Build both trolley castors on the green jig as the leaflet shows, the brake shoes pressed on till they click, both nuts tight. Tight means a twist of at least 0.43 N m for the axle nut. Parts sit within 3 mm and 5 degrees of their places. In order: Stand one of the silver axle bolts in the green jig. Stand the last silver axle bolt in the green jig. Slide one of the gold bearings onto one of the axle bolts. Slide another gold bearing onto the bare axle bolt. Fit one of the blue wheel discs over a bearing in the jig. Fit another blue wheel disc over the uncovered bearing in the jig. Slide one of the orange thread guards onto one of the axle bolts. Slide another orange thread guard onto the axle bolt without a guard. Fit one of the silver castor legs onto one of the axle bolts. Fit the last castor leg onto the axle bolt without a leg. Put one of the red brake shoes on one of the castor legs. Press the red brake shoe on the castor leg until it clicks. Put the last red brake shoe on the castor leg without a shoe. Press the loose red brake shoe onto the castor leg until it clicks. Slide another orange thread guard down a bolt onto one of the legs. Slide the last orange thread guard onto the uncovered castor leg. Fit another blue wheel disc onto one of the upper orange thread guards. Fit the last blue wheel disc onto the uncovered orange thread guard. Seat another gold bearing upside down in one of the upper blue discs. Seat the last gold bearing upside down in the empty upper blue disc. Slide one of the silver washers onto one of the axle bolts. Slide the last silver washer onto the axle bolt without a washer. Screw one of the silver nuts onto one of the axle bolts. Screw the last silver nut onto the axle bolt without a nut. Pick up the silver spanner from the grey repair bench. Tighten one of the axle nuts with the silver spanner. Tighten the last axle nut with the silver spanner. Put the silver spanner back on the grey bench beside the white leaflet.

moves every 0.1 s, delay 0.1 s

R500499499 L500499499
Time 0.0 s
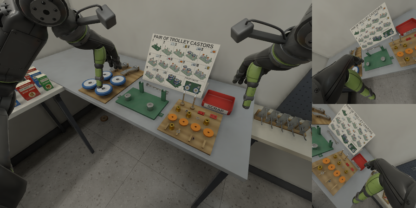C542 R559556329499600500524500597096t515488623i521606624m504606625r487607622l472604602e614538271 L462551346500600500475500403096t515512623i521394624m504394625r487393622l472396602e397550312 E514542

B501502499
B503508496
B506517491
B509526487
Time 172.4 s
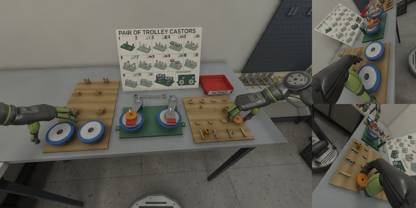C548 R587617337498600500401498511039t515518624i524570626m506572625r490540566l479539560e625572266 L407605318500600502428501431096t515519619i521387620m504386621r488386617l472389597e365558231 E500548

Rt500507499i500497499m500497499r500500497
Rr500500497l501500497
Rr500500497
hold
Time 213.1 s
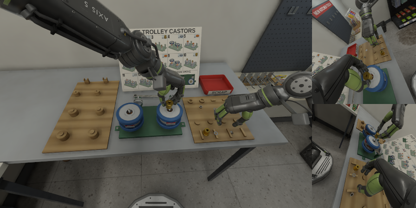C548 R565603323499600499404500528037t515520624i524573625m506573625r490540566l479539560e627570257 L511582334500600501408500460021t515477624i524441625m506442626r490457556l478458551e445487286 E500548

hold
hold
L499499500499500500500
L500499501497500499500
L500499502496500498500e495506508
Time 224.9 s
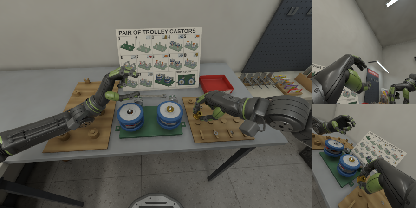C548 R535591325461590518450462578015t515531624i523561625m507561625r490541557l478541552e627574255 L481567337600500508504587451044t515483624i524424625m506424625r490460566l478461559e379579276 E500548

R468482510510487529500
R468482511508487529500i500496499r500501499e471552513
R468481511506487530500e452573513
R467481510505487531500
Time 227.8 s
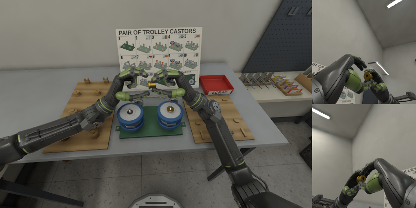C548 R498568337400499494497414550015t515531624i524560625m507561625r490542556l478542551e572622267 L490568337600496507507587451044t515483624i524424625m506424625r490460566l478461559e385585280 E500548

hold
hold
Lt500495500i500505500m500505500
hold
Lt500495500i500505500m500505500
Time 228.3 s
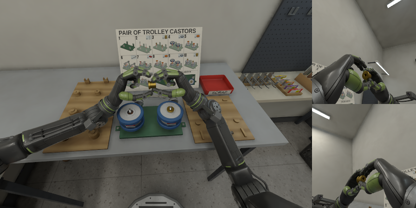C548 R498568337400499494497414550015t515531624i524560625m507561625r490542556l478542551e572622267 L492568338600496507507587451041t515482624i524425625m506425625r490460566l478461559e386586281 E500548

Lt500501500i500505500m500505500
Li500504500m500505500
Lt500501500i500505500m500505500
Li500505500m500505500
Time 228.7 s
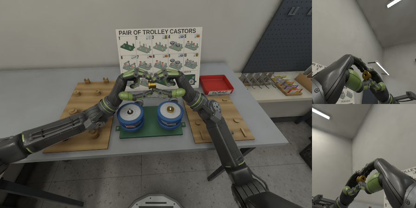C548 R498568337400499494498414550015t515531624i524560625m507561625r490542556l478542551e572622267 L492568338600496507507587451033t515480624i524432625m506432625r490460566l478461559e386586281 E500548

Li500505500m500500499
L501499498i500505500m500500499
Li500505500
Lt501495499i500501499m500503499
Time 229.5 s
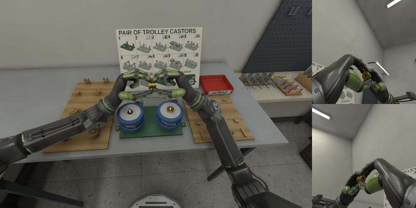C548 R499568337400499494498414550014t515531624i524560625m507560625r490542556l478542551e572622267 L492568337600496507507587451027t515479625i524438625m506436625r490460566l478461559e386586280 E500548

Lt501491499i499503499m500501499r500500497l501500498
Lt501491499i499504499m500503499l500500497
R500499498 Li499505499r500500497
Lt501493499i499506499m500504500l500500498
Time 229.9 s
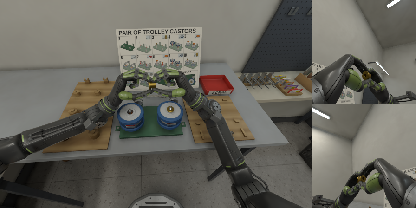C548 R499568337400499494498414550014t515531624i524560625m507561625r490542556l478542551e572622267 L492568337600496507507587451024t515476624i524438625m506437625r490460563l479461557e386586280 E500548

Lt501491498i499507498m500504499r500499497l501499498
Lt501489498i499507498m500504499l501499498
Lt501487498i499508498m500505499r500499497l500499498
Lt501487497l500500498
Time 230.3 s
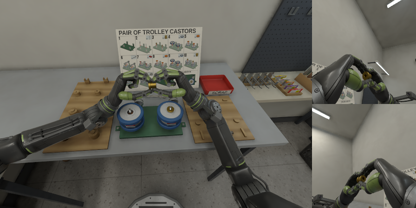C548 R499568336400499494497414550014t515531624i524560625m507561625r490542556l478542551e572622267 L492568337600496507507587451022t515476624i524440625m506438625r490459560l479460555e386586280 E500548

Rt500506498i499497499m500497499 Lm500505498r500499498l500500498
Rt500502500i500499500m500499500 Lr500499498l500499498
Rt500499500i500501500m500501500
Rt500497500i500503500m500503500
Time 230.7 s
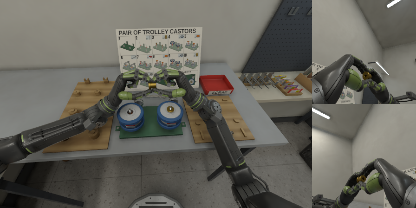C548 R499568336400499494498414550015t515530624i524560625m507561625r490542556l478542551e572622267 L492568337600496507507587451021t515475624i524440626m507439625r490458557l478459552e386586280 E500548

Rt500495500i500506500m500505500 Lr499499499
Rt500490500i500512500m500512500r500500503l501498502
Rt500488500i500514500m500513500r500499504l500499503
Rt500488501i500514501m500507501r500498507l500498506
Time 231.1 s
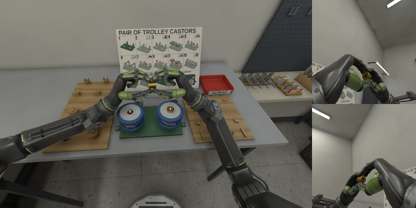C548 R499568336400499494498414550026t515527623i524567625m507570625r490542558l478541552e572622267 L492568337600496507507587451021t515475624i524440626m507439625r490458556l478458551e386586280 E500548

Rt500489501i500503500m500500501
Rt500489501i500498500m500498500r500501503l500500503
R501500498i500496500r500500502l501500502 Li499505498m499503499
R508500499t501490502m500499500r500500502
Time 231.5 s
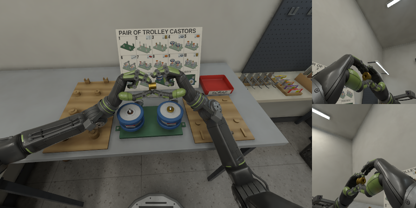C548 R499568337400499494498414550036t515522623i524574625m506573625r490541564l478540558e572622267 L492568337600497507507587451021t515477624i524442625m507440624r490457556l478458551e386586280 E500548

R517501500t501490501
R521501501t500500501l500500501
R519500500t500507500e511497499
R511499499
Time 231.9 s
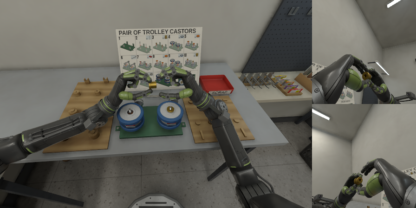C548 R505569337400499494498414550042t515515625i524572625m506572625r490541566l479539559e575622266 L492568337600496507507587451021t515475624i524441626m506439625r490457556l478458551e386586281 E500548

R504499499
Rt500502500
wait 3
Rt499500500i500502501
Rt499493501i498510502m499491495
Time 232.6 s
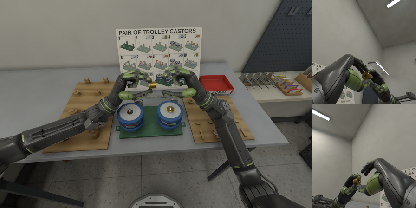C548 R507569337400499494497414550036t515521625i524572625m506572625r490541566l478539560e577621266 L492568337600496507507587451021t515475624i524441626m506439625r490457556l478458551e386586280 E500548

Rt499481501i496520502m499475477
Rt500473499i495527499m499475462
Rt500475497i494521497m503486463
Ri495512496m501496478
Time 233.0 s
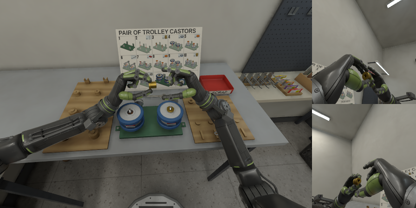C548 R507569337400499494497414550059t515498625i519598626m506545593r490541566l478539560e577621266 L492568337600496507507587451021t515475624i524441626m506439625r490457556l478458551e386586280 E500548

Rm500498491
Ri499502499m500499494
Rt501499500
R505502498501499497500t501511501i500483500 L499499498500501503500
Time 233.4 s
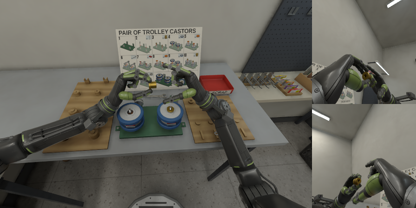C548 R507569337400499494497414550071t515488623i515606623m506543576r490541566l478539560e577621266 L492568337600496507507587451021t515475624i524441626m506439625r490457556l478458551e386586280 E500548

R512507496501498491500i500481497m500500499 L497500497500501510500i499507498
R521513494502496483500t500514501i500484492 L494501496500502520500
R529519491503494475500i501487484 L491503495499504530500
R532522490504494473500i501489487 L490504494499504533500
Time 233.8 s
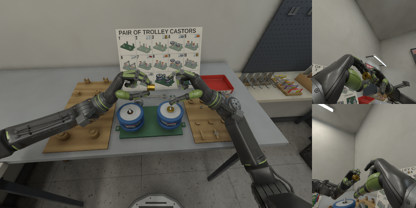C548 R513574335402518489479415548046t515502627i515584618m506543575r490541566l478539560e585618266 L490569336598517505488586451020t515475624i524441626m506439625r490457556l478458551e382579280 E500548

R529520491504495476500t500501497i501490493 L490504495500503531500e486450496
R525517492504495478500t500505493i501491499 L491504496500503528500e492455498
R523517492504495479500t501511484i501495500e516486502 L492504496500502527500e497451501
R523517492504495479500t501510484i501495500e525476502 L492503496501502526500e501448502
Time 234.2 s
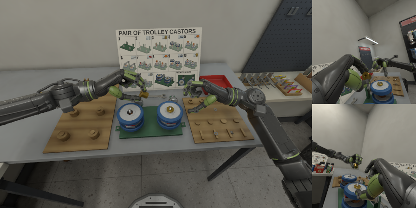C548 R526584331416552484447426540033t516509620i517570608m506543575r490541566l478539560e602606267 L485573335582558501450572451020t515475624i524441626m506439625r490457556l478458551e375558278 E500548

R522516492504495480500t500509489e528471501 L492503496501503526500e506447502
R524517492505495478500t500509496 L493504495501503528500e512444504
R526520490507495476500t501508500 L493505495501503531500e518442505
R528522489508494474500t500501500i500497499m500500499r500500499l501500499 L491505495502503534500e525438504
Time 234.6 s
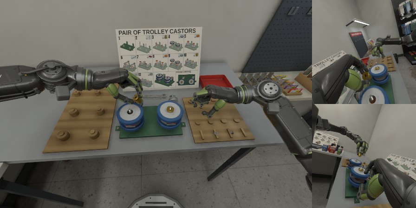C548 R536593328438577483423444531018t516522607i518566608m506543574r490541566l478539560e612596267 L481576333553585499424547455020t515475624i524441626m506439625r490457556l478458551e377535279 E500548

R530524488509494472500t501503500i499500500m500501500r500499500l501500500 L491506495503503535500
R530526488510494471500 L492506495503502531500
R530526487510493472500t501504499i500501500 L494504495503502523500
R527523489509494475500t500500499i501498499 L496502497502501515500
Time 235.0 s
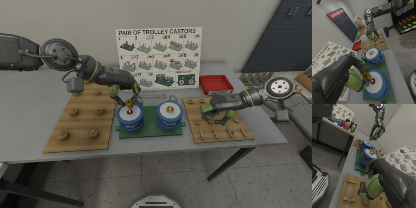C548 R551605323476597491404477517014t517526607i517566608m506544574r490540566l479539559e619586265 L475580331510600501409509459020t515475624i524441626m506439625r490457556l478458551e390509281 E500548

R519517492507496482500t500501500i500499500 L497502498
R510510494505497489500t500501500i500499500 L498502499
R504504497i500501500 L499502499500501500500
R500499498501500498500i500501500
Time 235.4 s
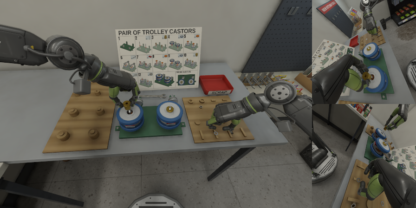C548 R559612321499600500401499510012t517527606i518565608m506544574r490540566l479539559e622582261 L474581331501600502409501459020t515475624i524441626m506439625r490457556l478458551e397502281 E500548

R499498499m500499500 L500500498
R499499499500500500500
hold
hold
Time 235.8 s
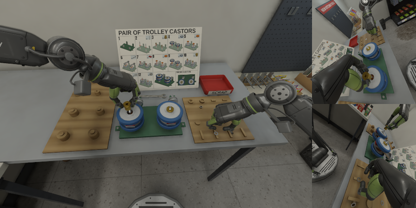C548 R559612321500600500401500511012t517528606i518566608m506543574r490540566l479539559e623581261 L475582331500600502408501460020t515475624i524441626m506439625r490457556l478458551e397502281 E500548

hold
Lt502488498i498508497
R499498499
R498498499
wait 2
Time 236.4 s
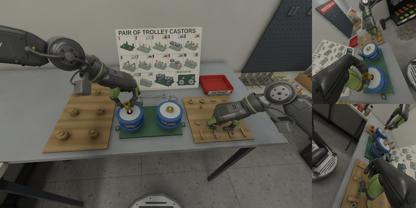C548 R559612321500600500401500511012t517528606i518566608m506543574r490540566l479539559e623581261 L475582331500600502408501460020t515475625i524441625m506439625r490457556l478458551e397502281 E500548

hold
L501499500498500501500
L502500501496500501500
L502501501496500501500
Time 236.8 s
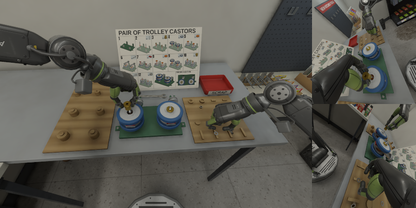C548 R559612321500600500401500511012t517528606i518566608m506543574r490540566l479539559e623581261 L475582331499600500408500460020t515475625i524441625m506439625r490457556l478458551e397502282 E500548

L501501501496500502500
R499499499 L501501500
L500501500
R499499499 L500501500500499500500
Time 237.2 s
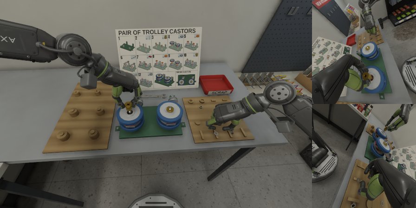C548 R559612321500600500401500511012t517528606i518566608m506543574r490540566l479539559e622581261 L476583331498600496408496460020t515475625i524441625m506439625r490457556l478458551e399503284 E500548

hold
L499500498
L498500497
L498500498
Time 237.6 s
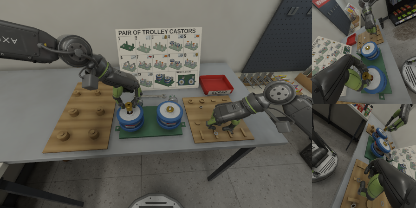C548 R559612321500600500401500511012t517528606i518566608m506543574r490540566l479539559e622581261 L476583331497600495409496459020t515475625i524441625m506439625r490457556l478458551e400503284 E500548

L499500500
L500501500
L500502499
hold
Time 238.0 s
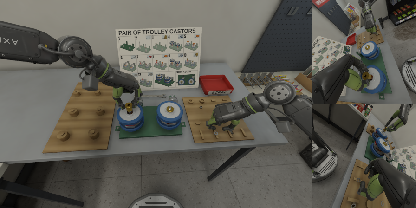C548 R559612321500600500401500511012t517528606i518566608m506543574r490540566l479539559e622581261 L476584332498600495409496459020t515475625i524441625m506439625r490457556l478458551e400503285 E500548

hold
hold
L499499499
hold
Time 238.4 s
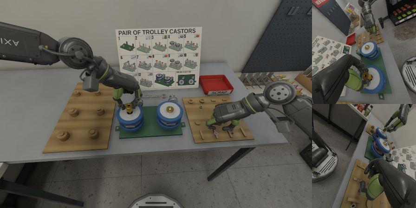C548 R559612321500600500401500511012t517528606i518566608m506543574r490540566l479539559e622581261 L476584331497600495409496459020t515475625i524441625m506439625r490457556l478458551e400503285 E500548

L498499499
hold
hold
hold
